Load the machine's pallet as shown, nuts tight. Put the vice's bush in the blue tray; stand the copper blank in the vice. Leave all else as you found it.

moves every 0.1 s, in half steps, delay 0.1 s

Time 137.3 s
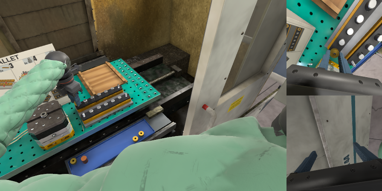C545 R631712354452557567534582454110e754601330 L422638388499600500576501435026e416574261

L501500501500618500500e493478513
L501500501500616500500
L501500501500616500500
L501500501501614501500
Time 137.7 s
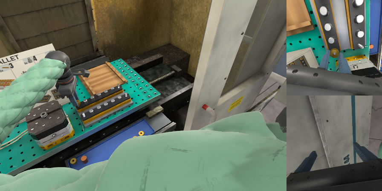C545 R631712354452557567534582454110e754601329 L422638388500600501502501400026e414569262

L503500500501616501500
L503500500500618500500
L504500502500618500500e494480514
L504500499500614500500
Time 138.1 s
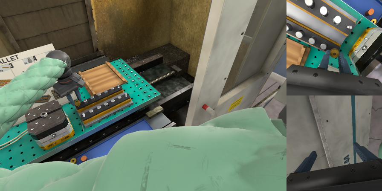C545 R631712354452557567534582454110e754601329 L423638388500600501427501432026e413566263

L504500499500608500514
L503500497500570500506
L501500499500526500500
hold
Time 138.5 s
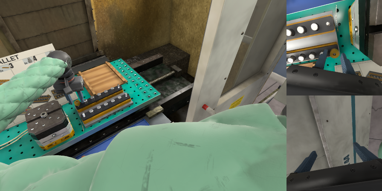C545 R631712354452557567534582454110e754601329 L422639387501600501401501487038e412563264

hold
hold
L503496497500492500500
L503496497500454500500
L501496499500412500500
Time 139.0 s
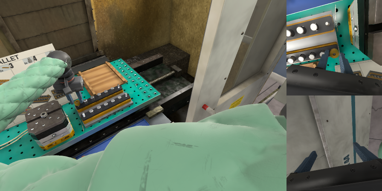C545 R631712354452557567534582454110e754601329 L422639387501600501401501485032e412563264

L501498499501390501500
L501500499501386501500
L503498497500384500500
L503498497500384500500e506514506
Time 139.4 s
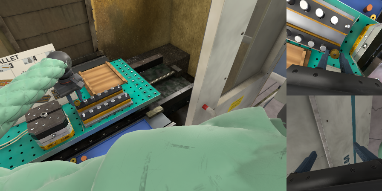C545 R631712354452557567534582454110e754601329 L423639388500600502443501418032e413568263

L501496499500382500500
L501496499500382500500
L503496497500382500500
L503498497500384500500
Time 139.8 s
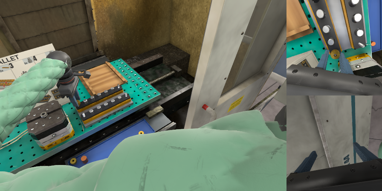C545 R631712354452557567534582454110e754601329 L423639389499600501522501402032e415571263

L501496499500382500500
L503498497500384500500
L503498497500386500500e510520507
L503498497500386500500
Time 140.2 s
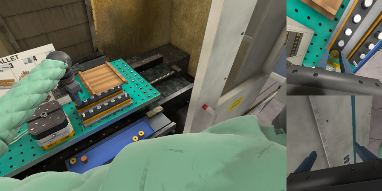C545 R631712354452557567534582454110e754601329 L422639389499600500588501452032e417575262

L501496499500386500500
L503500497500386500500
L500498497500384500500
L501498499500384500500
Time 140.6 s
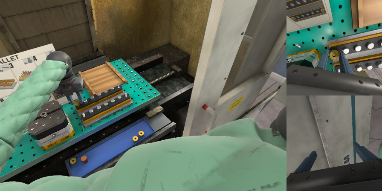C545 R631712354452557567534582454110e754601329 L421639389499600499597501522032e418579262

L501496499500384500500e514526509
L501498499500384500500
L501496499500384500500
L503498497500382500500
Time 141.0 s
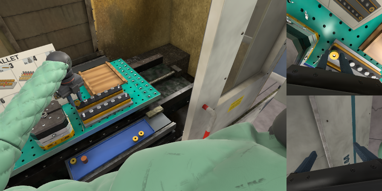C545 R631712354452557567534582454110e754601329 L420639388500600499539501592032e422587262

L503496497500386500500e520532509
L503498497500384500500
L501498499500384500500
L501498499500382500500
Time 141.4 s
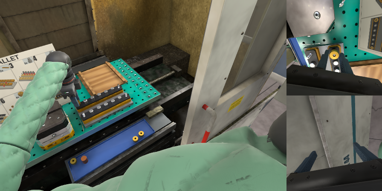C545 R631712354452557567534582454110e754601329 L421639387502600500458501591032e427594262

L503496497499386501500e525538512
L503496497499392501469
L501498499500432500500
L501498499500474500500
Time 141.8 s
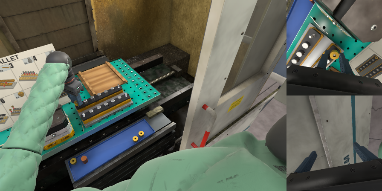C545 R631712354452557567534582454110e754601330 L422639386501600500406501535026e432601263

hold
hold
hold
L501498499500546500500
L501498499500592500500
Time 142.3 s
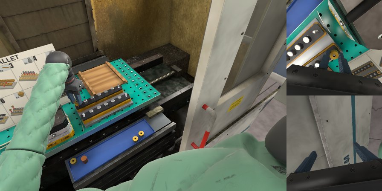C545 R631712354452557567534582454110e754601330 L422639386501600500406501533026e431600263

L503498497500614500500e470456498
L503498497500616500500
L501498499500614500500
L501498499500614500500
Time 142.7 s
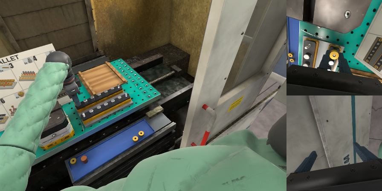C545 R631712354452557567534582454110e754601329 L421639387501600499459501591026e425592262

L501498499500616500500
L501498499500618500500e480464505
L503498497500618500500
L503498497500618500500
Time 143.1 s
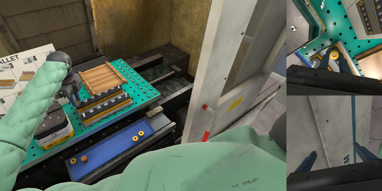C545 R631712354452557567534582454110e754601329 L421639388501600499529501596026e422586262

L503498497500614500500
L503498497500616500500
L503498497500616500500
L503498497500614500500e487474507
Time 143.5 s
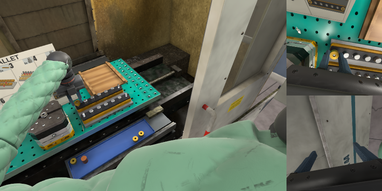C545 R631712354452557567534582454110e754601329 L421639389499600499595501532026e418579262

L503498497500616500500
L503496497500618500500
L503496497500616500500
L501496499500616500500
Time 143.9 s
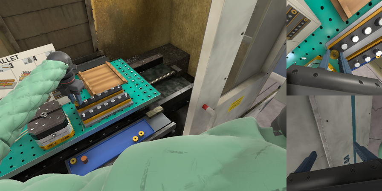C545 R631712354452557567534582454110e754601330 L422639389499600500592501460026e416575262

L501496499500616500500
L501496499500616500500e493478513
L501496499500616500500
L501498499500616500500
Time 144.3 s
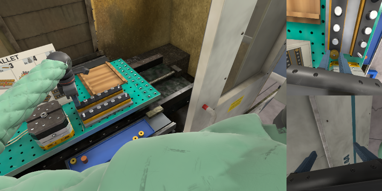C545 R631712354452557567534582454110e754601330 L423639389499600501532501405026e415571262

L501496499500618500500
L501496499500616500500
L501496499500616500500
L501496499500616500500e494482511
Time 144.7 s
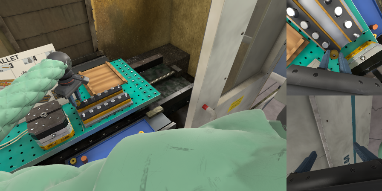C545 R631712354452557567534582454110e754601329 L423639387500600501443501418026e413566263

L501496499500618500500
L501496499500610500515
L501496499500570500505
hold
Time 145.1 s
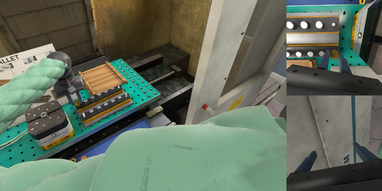C545 R631712354452557567534582454110e754601329 L423639386501600501402501483028e412563264

hold
L501496499501492501500
L501498499501454501500
L501498499500412500500
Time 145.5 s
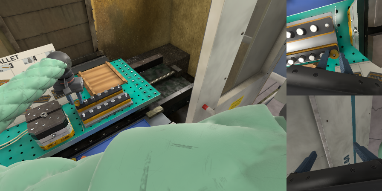C545 R631712354452557567534582454110e754601329 L422639387501600501402501483031e412564263

L501498499500388500500e506516506
L503498497500384500500
L503494500500384500500
L503494500500386500500
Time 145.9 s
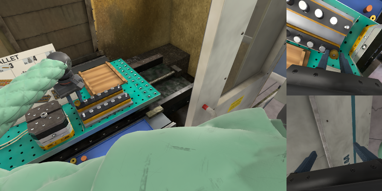C545 R631712354452557567534582454110e754601330 L423639387500600502443501418031e413567263

L501496499500382500500
L501498499500384500500e507516507
L503498500500384500500
L501496499500384500500
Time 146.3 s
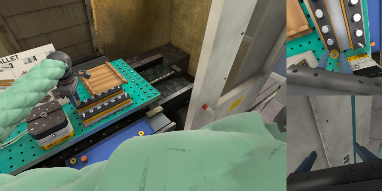C545 R631712354452557567534582454110e754601329 L423639389499600501523501403031e414570262

L501498499500382500500
L501498499500384500500
L501498499500386500500
L503498497500384500500
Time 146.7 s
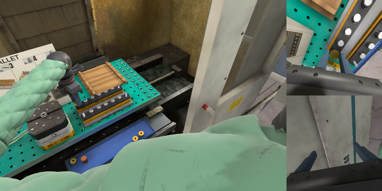C545 R631712354452557567534582454110e754601330 L422639389499600500582501443031e416574262

L501496499500386500500e511522509
L501496499500386500500
L501496499500384500500
L503500497500384500500
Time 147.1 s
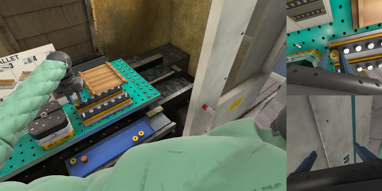C545 R631712354452557567534582454110e754601329 L421639389499600499595501532031e419580262

L503498500500384500500e514528509
L503498497500384500500
L501496499500384500500
L503496497500386500500
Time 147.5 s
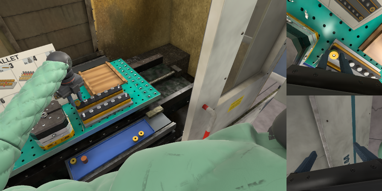C545 R631712354452557567534582454110e754601330 L421639388500600499539501592031e422586262

L501496499500384500500
L500498497500384500500e520532509
L501498499500386500500
L501498499500384500500
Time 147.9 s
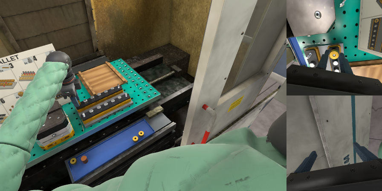C545 R631712354452557567534582454110e754601330 L421639387502600500458501591031e426593262

L501498499500384500500
L501498499499392501500
L501498499499432501500e517522512
hold
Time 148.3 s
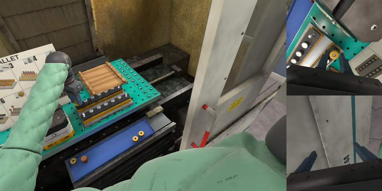C545 R631712354452557567534582454110e754601330 L422639386502600500409501541031e431600263

hold
L501496499500500500469
L500496497
hold
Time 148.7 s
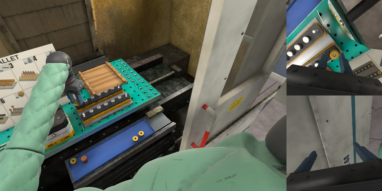C545 R631712354452557567534582454110e754601330 L422639387501600500405501530031e431601263

hold
L501498499
hold
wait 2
L501498499501546501500
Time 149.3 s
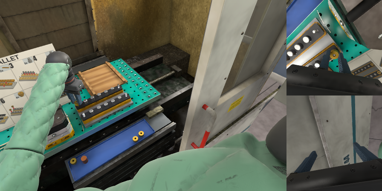C545 R631712354452557567534582454110e754601330 L422639386502600500405501530024e431601263

L501498499501594501500
L501498499500616500500
L501498499500616500500e473458501
L501498499500614500500
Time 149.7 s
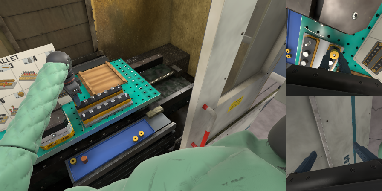C545 R631712354452557567534582454110e754601330 L421639387501600499449501586024e426593262

L501498499500618500500
L501496499500616500500
L501496499500614500500
L501496499500616500500e483466505
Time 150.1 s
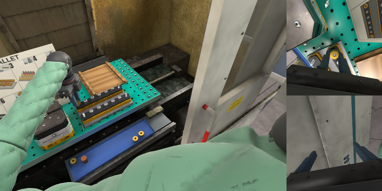C545 R631712354452557567534582454110e754601330 L421639388501600499530501595024e422586262

L501496499500616500500
L501496499500616500500
L501496499500616500500
L500496497500618500500
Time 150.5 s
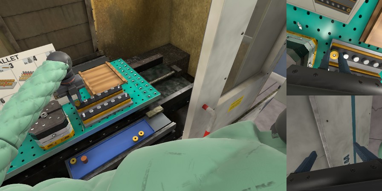C545 R631712354452557567534582454110e754601329 L421639389499600499586501551024e419581262

L501496499500614500500
L501496499500616500500
L501496499500616500500e488474508
L501496499500618500500
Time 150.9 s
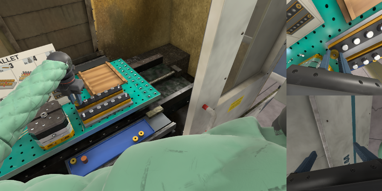C545 R631712354452557567534582454110e754601329 L422639389499600500592501460024e416575262

L501496499500616500500
L501496499500618500500
L501496499500614500500
L501496499500616500500
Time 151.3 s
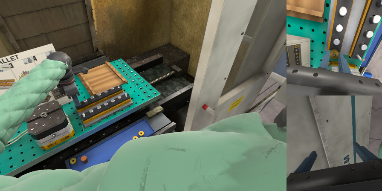C545 R631712354452557567534582454110e754601329 L423639389499600501541501409024e415571262

L501496499500614500500
L501496499500618500500e491476511
L503496497500616500500
L503496497500616500500
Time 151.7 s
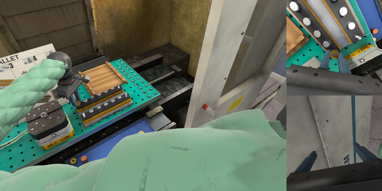C545 R631712354452557567534582454110e754601329 L423639387500600501451501413024e413566263

L503496497500614500500
L503496497500618500500
L501496499500606500515
L501494499500570500507
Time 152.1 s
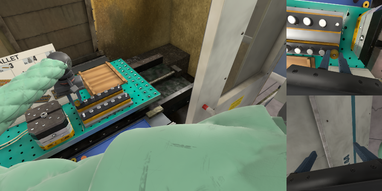C545 R631712354452557567534582454110e754601329 L423639387501600501403501475024e412563263

L501494499500528500500
hold
hold
hold
L501498499500492500500
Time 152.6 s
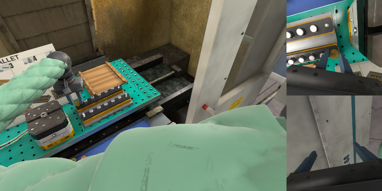C545 R631712354452557567534582454110e754601330 L422639387501600501401501487031e412563264

L503498497500454500500
L503496497500412500500e504510507
L501496499500388500500
L501496499500384500500
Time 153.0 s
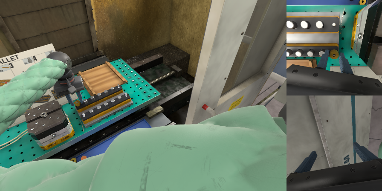C545 R631712354452557567534582454110e754601329 L423639387501600501414501448031e412564263

L501500499500384500500
L503496500500382500500
L501498499499382501500
L501496499499384501500e507516507
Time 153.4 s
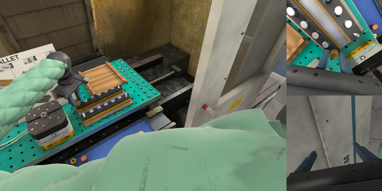C545 R631712354452557567534582454110e754601329 L423639388500600501481501402031e414569263

L501498499500384500500
L503496497500386500500
L503496497500384500500
L501498499500386500500
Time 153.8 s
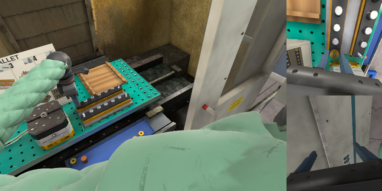C545 R631712354452557567534582454110e754601329 L423639389499600500552501415031e415571262

L500498500500384500500
L501498499500386500500e510522507
L501496499499382501500
L501496499499382501500
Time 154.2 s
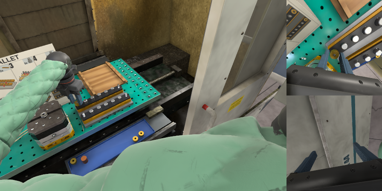C545 R631712354452557567534582454110e754601329 L422639389499600499600501491031e417577262

L501496499500384500500
L503498497500382500500e513526505
L504498499500384500500
L503496500500384500500
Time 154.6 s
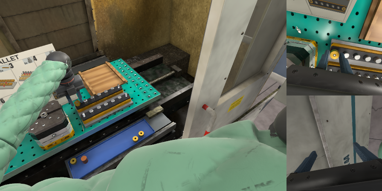C545 R631712354452557567534582454110e754601330 L421639388500600499573501569031e420582262

L501498499500386500500
L501498499501384501500
L501498499500384500500e520532509
L501496499500386500500
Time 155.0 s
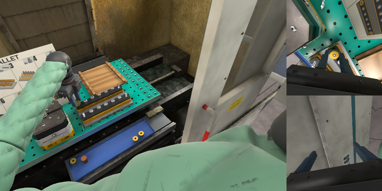C545 R631712354452557567534582454110e754601330 L421639387501600499499501600031e423589262

L501496499499382501500
L504500499499382501500
L501498499500384500500e525538512
L501498499500390500500
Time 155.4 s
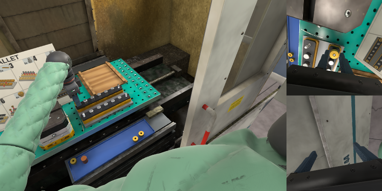C545 R631712354452557567534582454110e754601330 L422639387502600500425501566031e429597263

L500496497500432500500
L503498497500472503500
hold
L501498499500500500469
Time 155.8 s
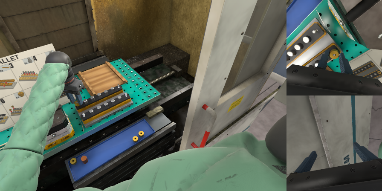C545 R631712354452557567534582454110e754601330 L422639386501600501405501530031e431600263

hold
hold
hold
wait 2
L501498499500548500500
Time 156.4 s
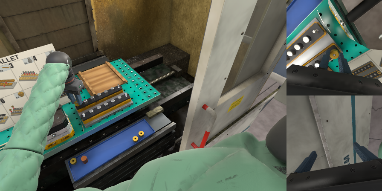C545 R631712354452557567534582454110e754601330 L422639386501600500405501530026e431600263

L500498497500594500500
L500496497500614500500e472456499
L500496497500614500500
L500496497500616500500
